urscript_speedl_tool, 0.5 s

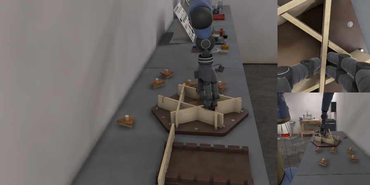R 244 597 1189, 2 100 -8, 30 -8 -95, 9, tips 0 -17 176, 15 15 178, -15 13 178. Camera 669, -3 40 92, 100 7 0

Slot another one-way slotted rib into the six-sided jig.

speedl(in_tool([0.001, -0.001, -0.047, 0.00, 0.00, 0.00]), a=5)
rq_move(237)
set_thumb([0.000, 0.000, 0.000])
set_index([0.000, 0.000, 0.000])
set_middle([0.000, 0.002, -0.001])
